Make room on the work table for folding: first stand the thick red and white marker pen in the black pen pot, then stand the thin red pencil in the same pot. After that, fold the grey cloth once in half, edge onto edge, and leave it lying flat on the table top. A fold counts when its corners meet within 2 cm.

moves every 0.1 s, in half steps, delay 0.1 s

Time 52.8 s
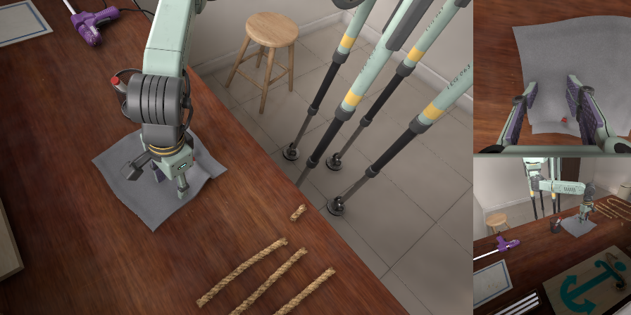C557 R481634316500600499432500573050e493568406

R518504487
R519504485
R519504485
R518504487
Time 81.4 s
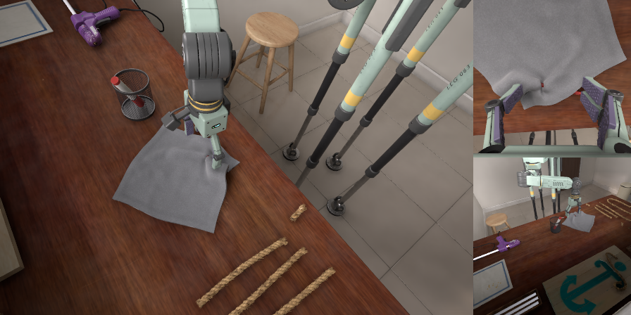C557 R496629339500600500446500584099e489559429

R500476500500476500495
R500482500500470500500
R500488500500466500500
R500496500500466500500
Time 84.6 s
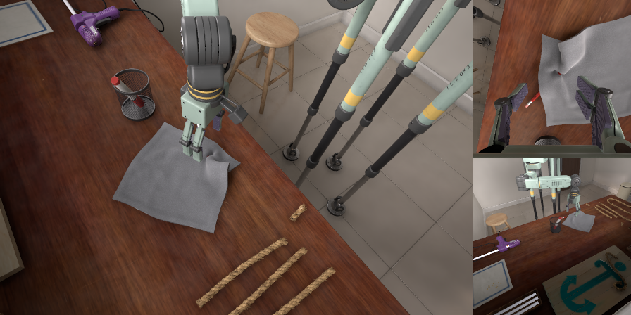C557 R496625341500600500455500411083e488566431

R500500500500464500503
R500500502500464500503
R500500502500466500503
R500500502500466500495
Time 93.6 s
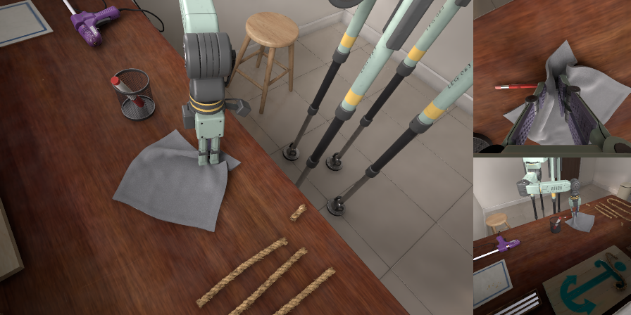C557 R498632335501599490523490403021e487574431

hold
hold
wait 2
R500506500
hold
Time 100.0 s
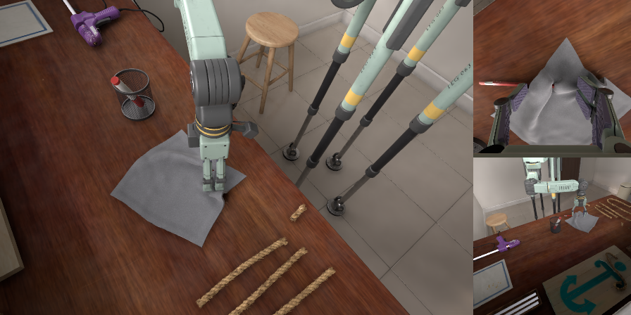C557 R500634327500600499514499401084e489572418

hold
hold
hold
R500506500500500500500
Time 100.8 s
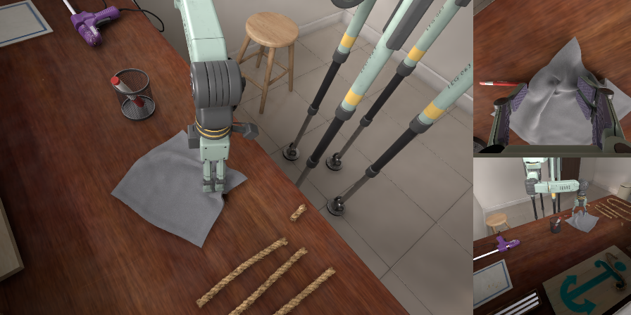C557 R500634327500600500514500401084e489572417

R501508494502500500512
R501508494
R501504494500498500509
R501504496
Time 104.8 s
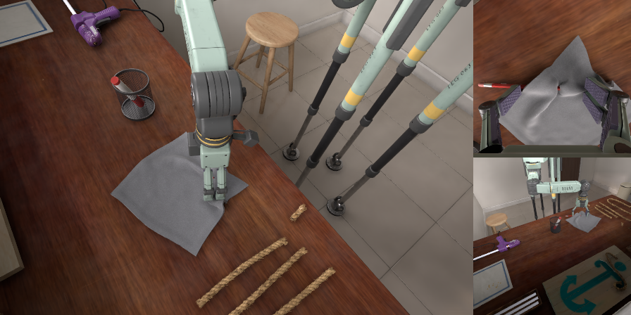C557 R500636324499600501514501401104e490573414

hold
hold
hold
hold
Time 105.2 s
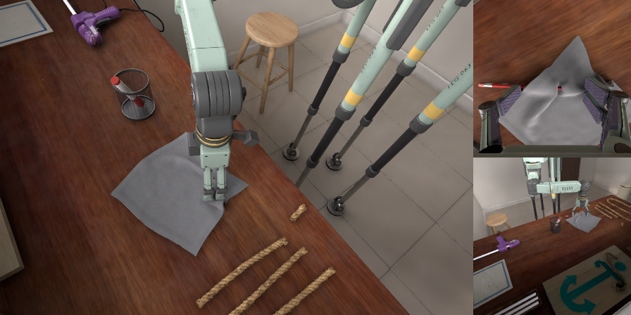C557 R500636324499600501514501401104e490573414

hold
hold
hold
hold
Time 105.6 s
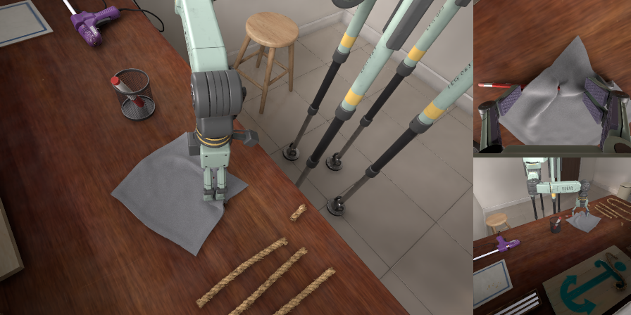C557 R500636324499600501514501401104e490573414

hold
hold
hold
hold
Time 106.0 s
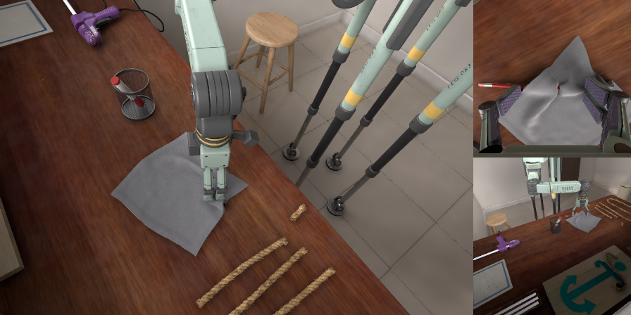C557 R500636324499600501514501401104e490573414

R500504498500500500503
hold
R501506496500500500507
R501506494
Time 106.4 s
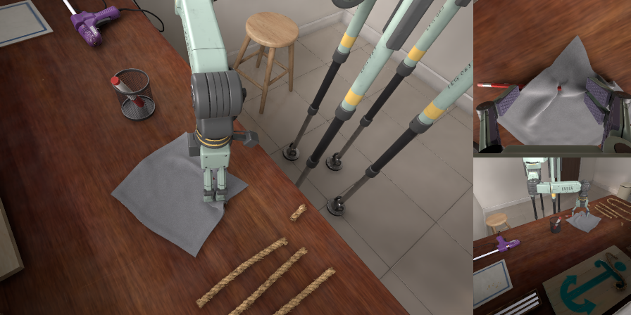C557 R501636324499600501514501401111e490573413

R501504494500500500505
R501502496
R501504496500500500505
R501504494
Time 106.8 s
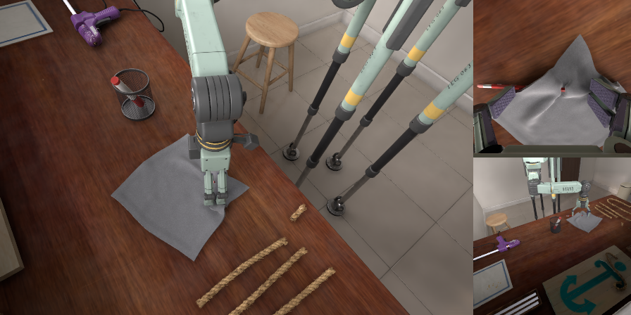C557 R501637323499600501514501401119e490574412

R501504496
hold
R500504500
hold
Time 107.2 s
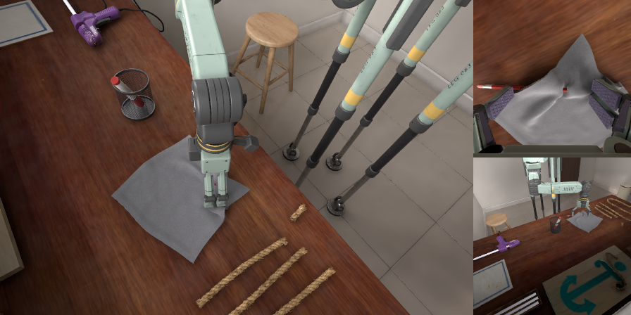C557 R501637323499600501514501401120e490574412

hold
hold
hold
hold
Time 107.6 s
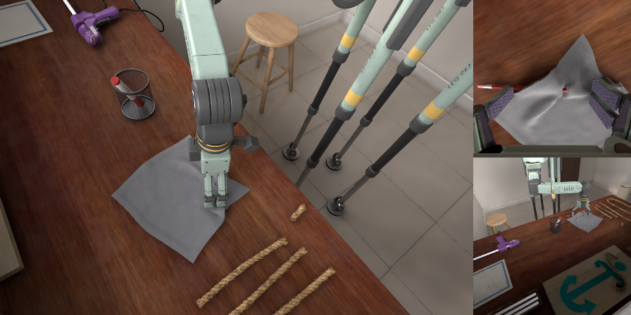C557 R501637323499600502514502401120e490574411

hold
hold
hold
hold
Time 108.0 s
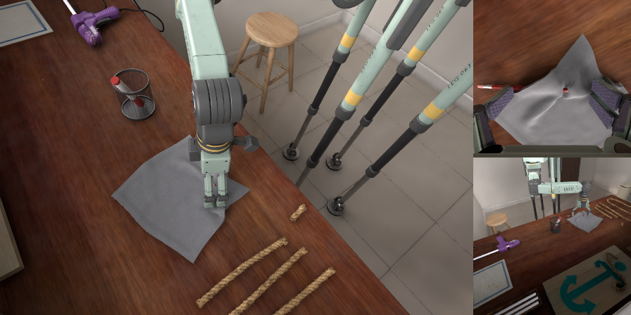C557 R501637323499600502514502401120e490574411

hold
hold
hold
hold
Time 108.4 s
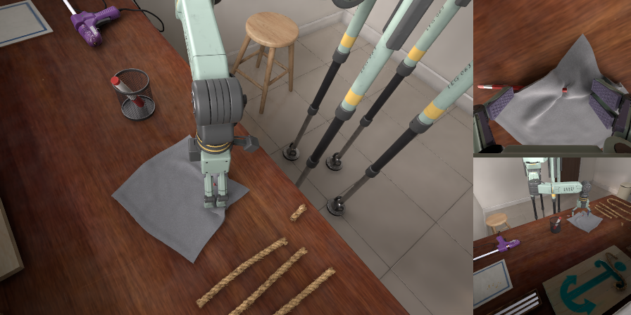C557 R501637323499600502514502401120e490574411

hold
hold
hold
hold
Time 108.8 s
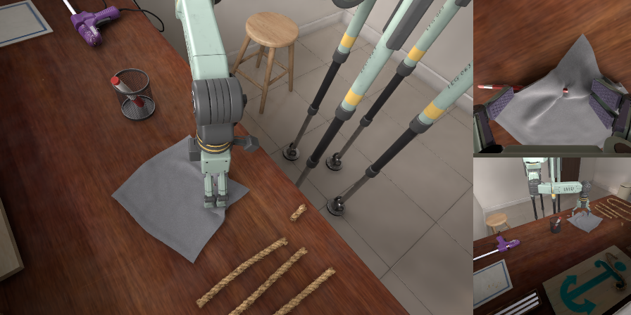C557 R501637323499600502514502401120e490574411

hold
hold
hold
hold
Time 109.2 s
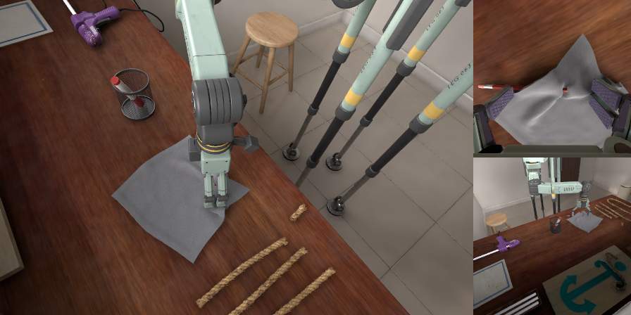C557 R501637322499600502514502401120e490574411

hold
hold
hold
hold
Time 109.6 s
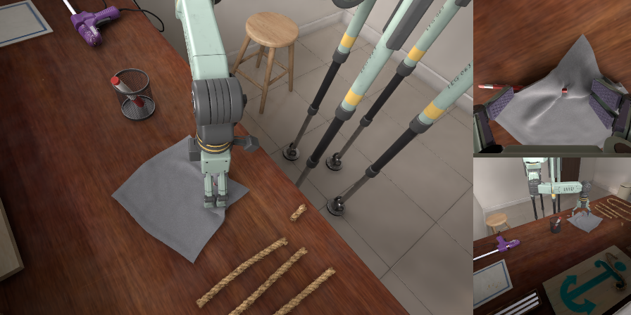C557 R501637323499600502514502401120e490574411

hold
hold
hold
hold
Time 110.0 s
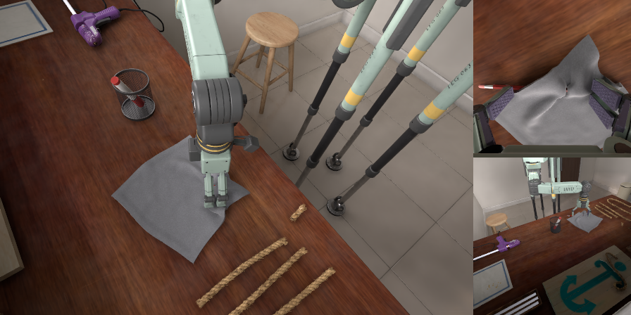C557 R501637323499600502514502401120e490574411

hold
hold
hold
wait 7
R500502500500500500500
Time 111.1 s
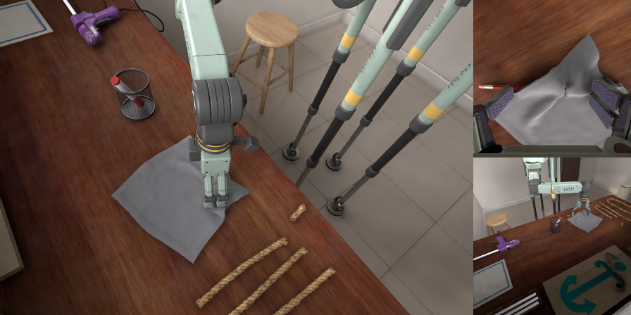C557 R501637323499600502514502401120e490574411

R500500500502500500500
R500500500504500501500
R502500500506502501500
R502500498504504501500
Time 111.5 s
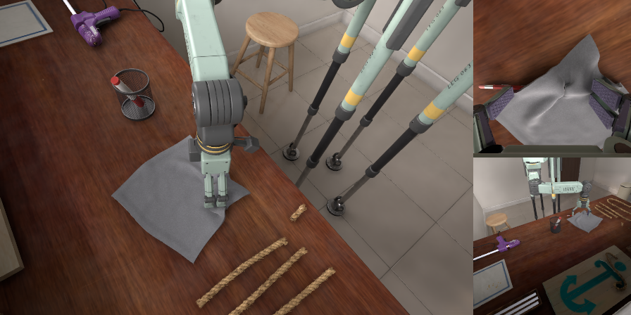C557 R501637323499600504513504401120e491573410

R501500496502502500495
R501500496
R501500496500502500490
R501500496
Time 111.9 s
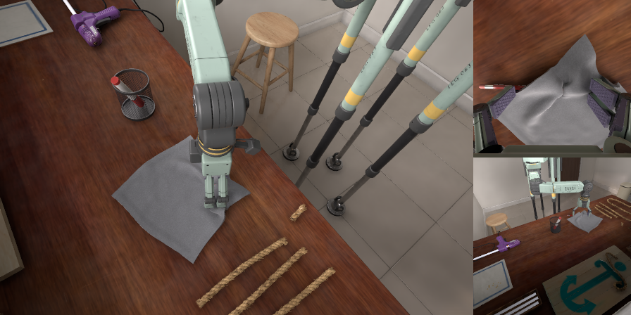C557 R501636322499600504512504401113e491573409

R501502496502502500493
R501502494
R501502494504502501492
R501502494
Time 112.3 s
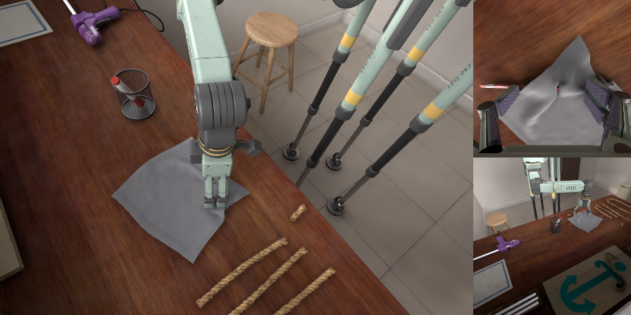C557 R502635320499600505510505401104e492572407

R501502494502502498490
R501504494502502498500
R501504494502502500490
R501504496504502501500
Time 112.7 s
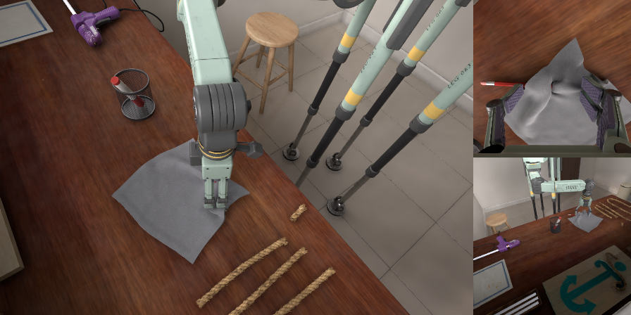C557 R502634319499600505509505401092e492572406

R501504494504502501490
R503504492
R501502494502502500490
R501504494
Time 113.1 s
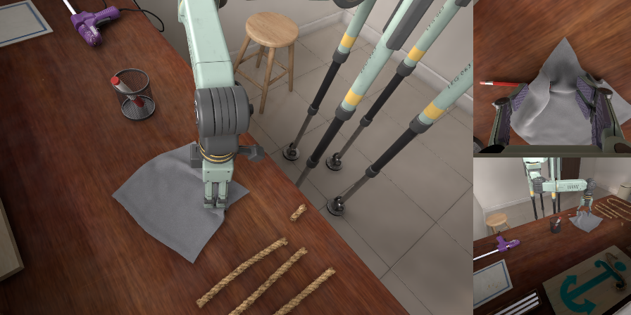C557 R502634317499600506508506401079e493571403

R501504494502500498490
R501502494502502498500
R501502492504502501490
R501504492
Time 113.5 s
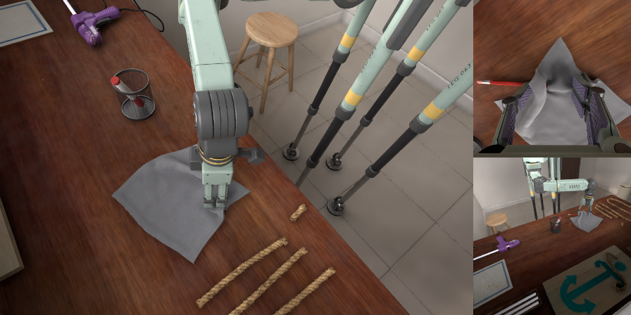C557 R502633316499600507507507401066e494571401

R501504494504502501492
R501504494
R501504494504502499490
R501504496
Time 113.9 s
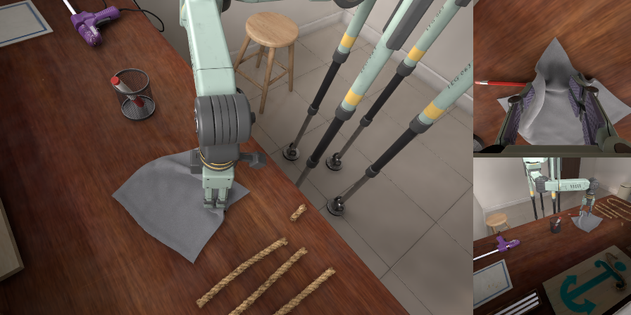C557 R503633314499600509505509401055e495571399

R500504498
hold
R500504500
R500502500
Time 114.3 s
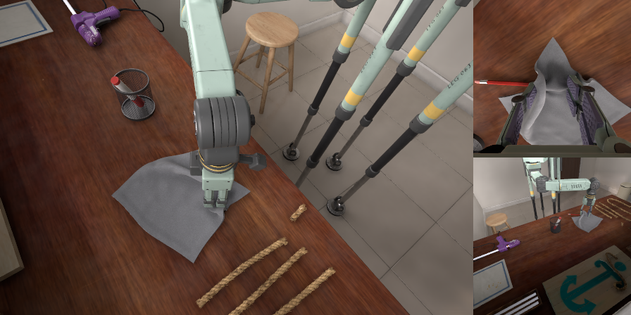C557 R503633314499600509505510401051e495571398

hold
hold
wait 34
R500504502498500500500
R502504502496504499500
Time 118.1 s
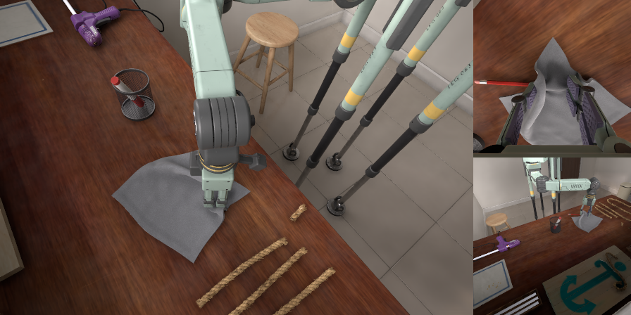C557 R503633314499600510505510401051e495571399

R502506502494506499500
R502506502492506499500
R502506502492506501500
R500506502494506501500
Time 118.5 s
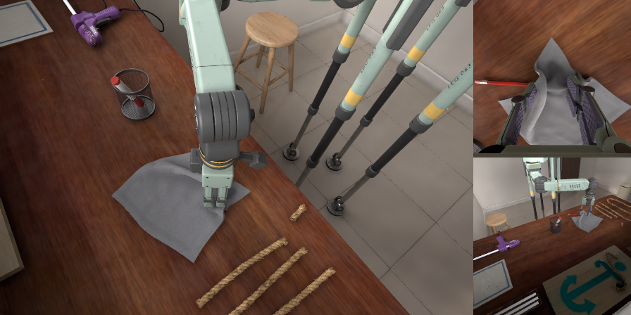C557 R503633314499600504501504400051e494571402

R500506502494502499500
R500506500
R500506500496500499500
hold
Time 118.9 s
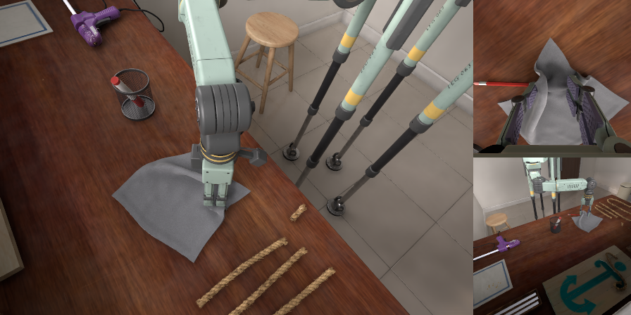C557 R503632314499600501500501400051e493571404

hold
R500506500
R500504500
hold
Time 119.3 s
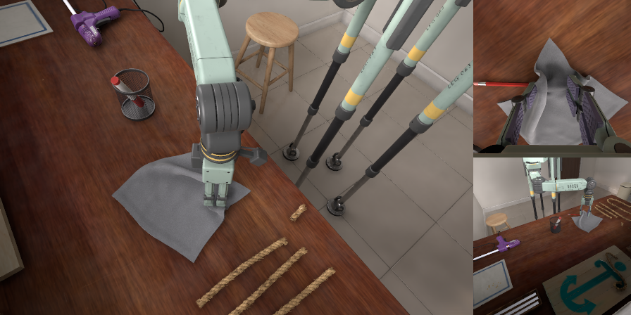C557 R503632314499600500500500400051e493571404

hold
hold
hold
R500506500504502499500
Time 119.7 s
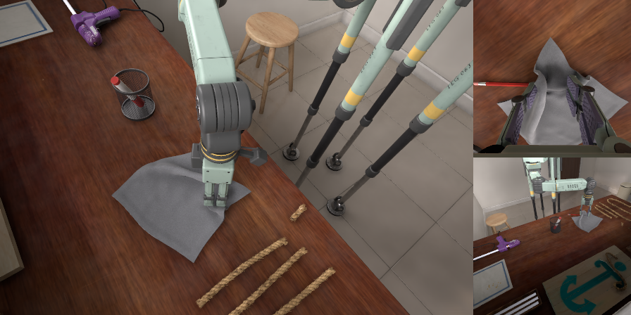C557 R503632314499600500500500400051e493571404

R500506500506502499500
R501506496
R499506496502500500507
R499506496
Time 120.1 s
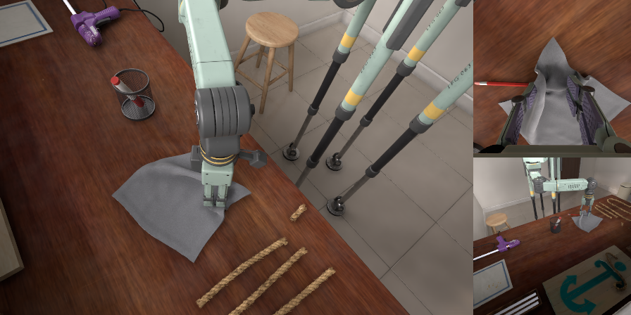C557 R503633314500600503499503400051e494571402

R501506494500500500510
R501504494
R501504494500500500504
R501506494
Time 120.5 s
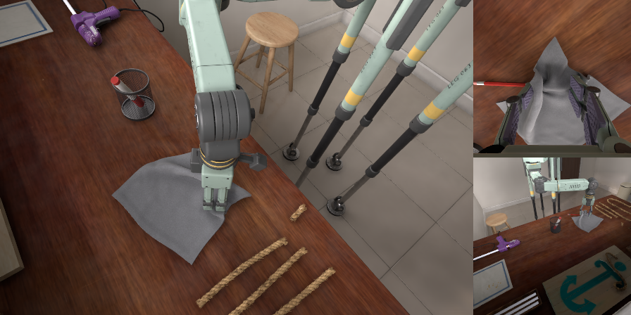C557 R503633313499600504499504400063e494571401

R501506496500500500505
R499504496
R499506494500500500505
R501506494
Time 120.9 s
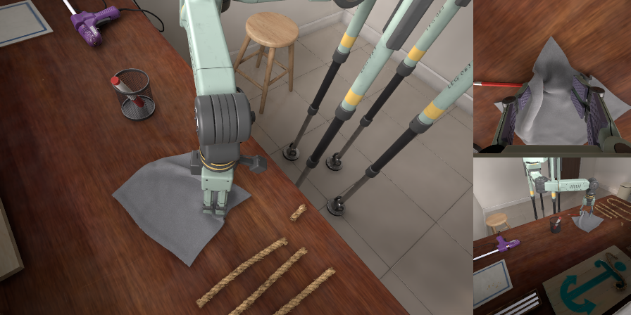C557 R503633312499600504499504400071e495571399

R501504496500498500505
R500504498
hold
hold
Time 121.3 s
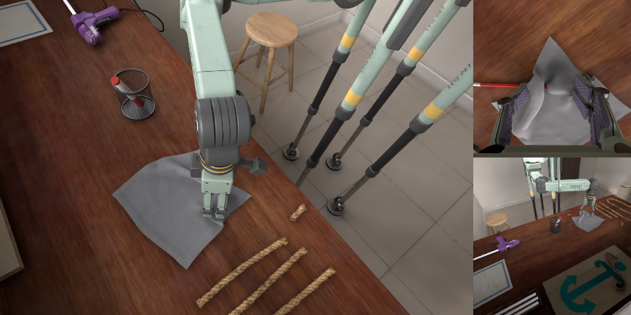C557 R503634311499600504500504400078e495571399

R500504500
hold
hold
hold
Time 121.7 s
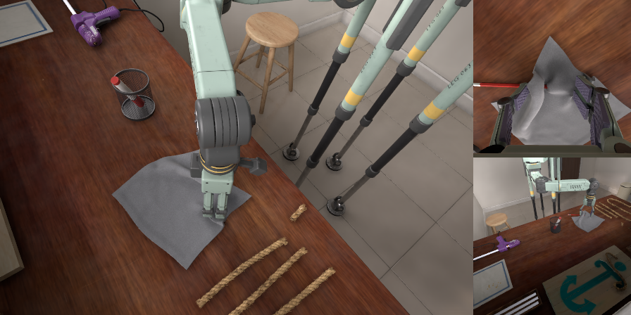C557 R503634311499600504500504400078e495572399

hold
hold
R500506498
R501506496500500498503
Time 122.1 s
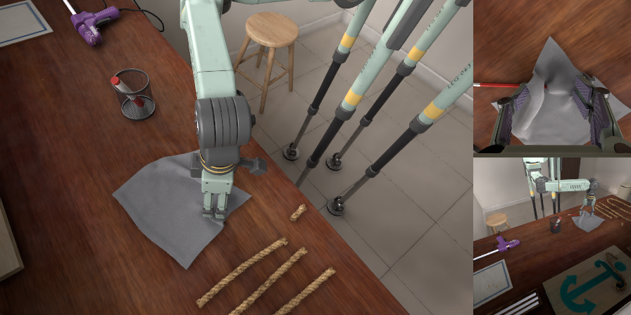C557 R503634311499600504500504400078e495572399

R501506494
R501508494500500500507
R501506496
R501506496500500500505
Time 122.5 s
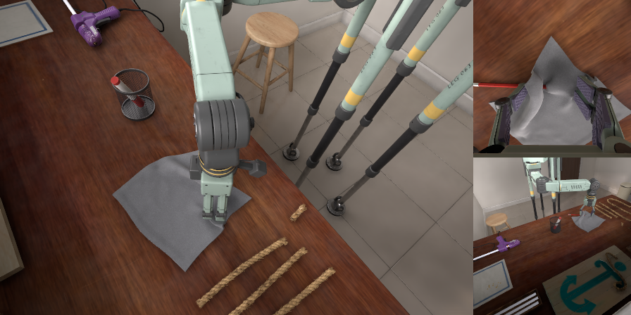C557 R503634310499600504500504400086e495572398

R501506494
R501506494500500500504
R501506494
R499506496500500500504
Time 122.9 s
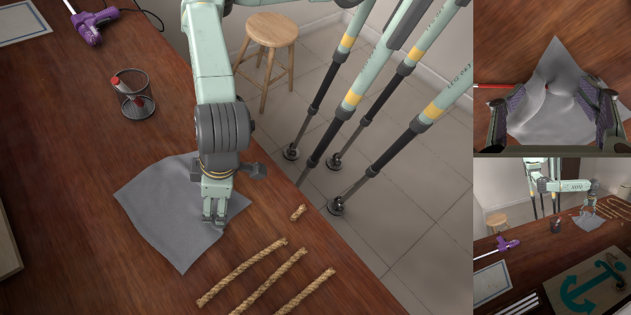C557 R503635309499600504500504400093e496572397

R499508496
R501506496500500500504
R501506496
hold
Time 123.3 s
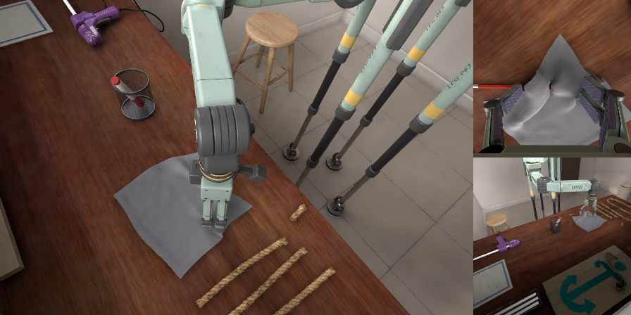C557 R503635309499600504500504400101e496572396

hold
hold
hold
hold
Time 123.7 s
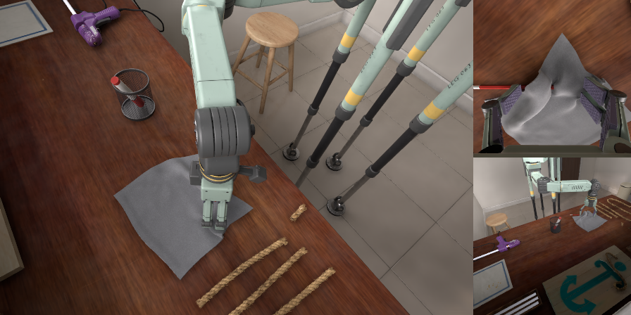C557 R503635308499600504500504400101e496573396

hold
R500506500498500500500
hold
hold
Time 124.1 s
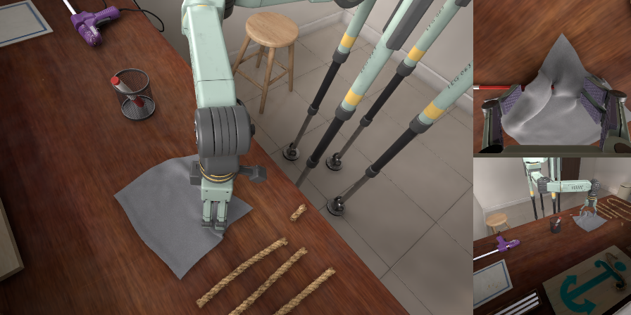C557 R503635308499600503500503400101e496573397

hold
hold
R500508498
R501508496498500500503
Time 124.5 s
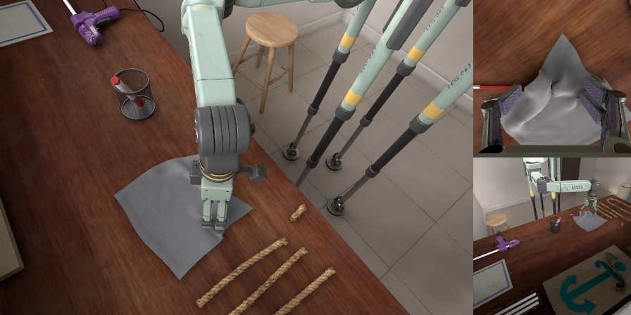C557 R503636308499600503500503400101e496573397

R501508496
R499506496500500498505
R499508496
R501506496500500500503
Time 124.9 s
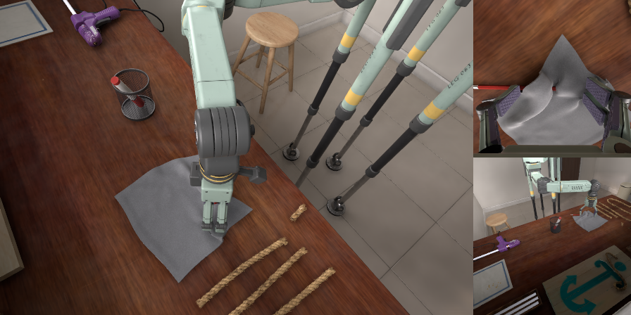C557 R503636307500600503500503400109e496573396

R501506496
R501506496500500500503
R499508496
R499506496500500500504
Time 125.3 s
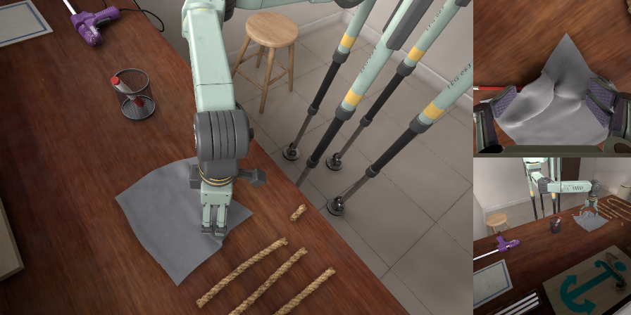C557 R503637307500600503500503400115e497574395

hold
R500504498
R500504500
hold
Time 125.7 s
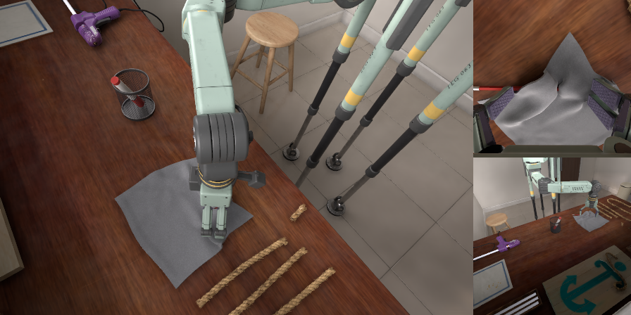C557 R503637306500600503500503400120e497574395

R500504500
hold
hold
hold
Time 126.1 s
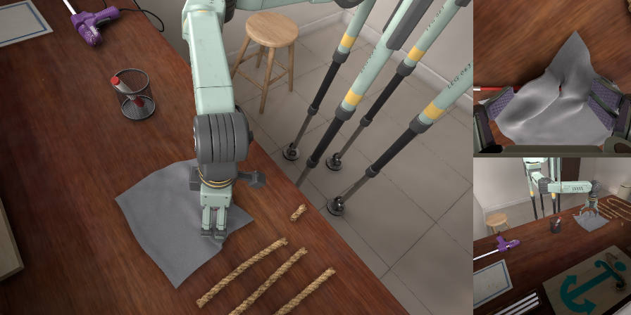C557 R503637306500600502500502400120e497574395

hold
hold
hold
hold
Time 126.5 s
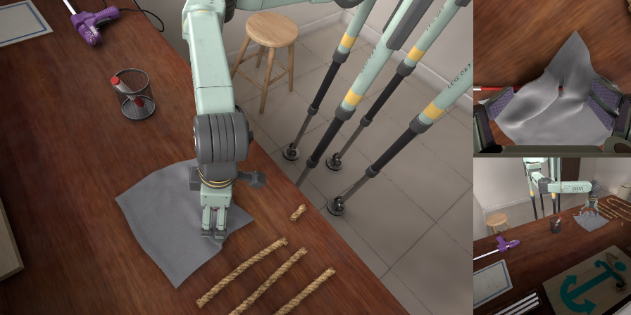C557 R503637306500600502500502400120e497574395

hold
hold
hold
hold
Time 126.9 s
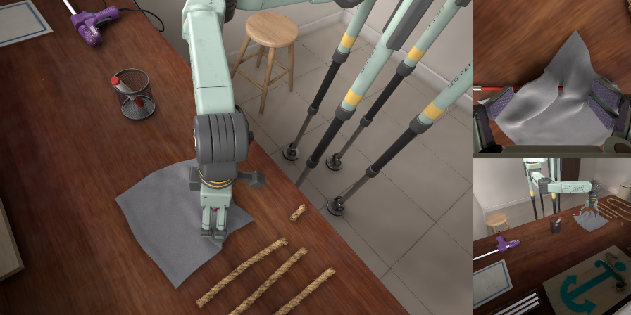C557 R503637306500600502500502400120e497574395

hold
hold
hold
hold
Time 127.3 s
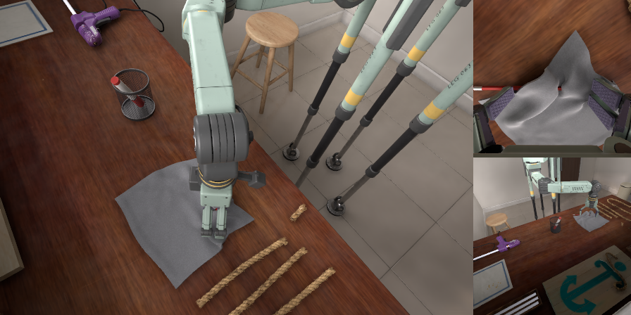C557 R503637306500600503500503400120e497574395

hold
hold
hold
hold
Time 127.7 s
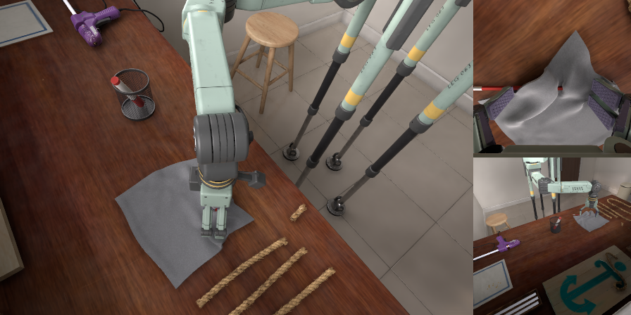C557 R503637306500600502500502400120e497574395

hold
hold
hold
hold
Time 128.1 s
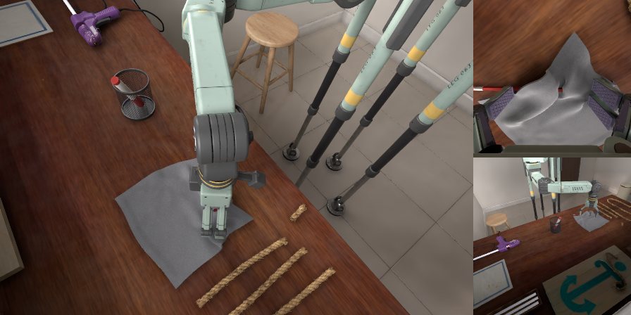C557 R503637306500600503500503400120e497574395

hold
hold
hold
hold
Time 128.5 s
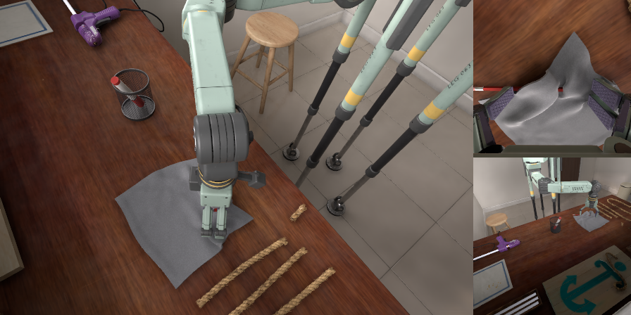C557 R503637306500600503500503400120e497574395

hold
hold
hold
hold
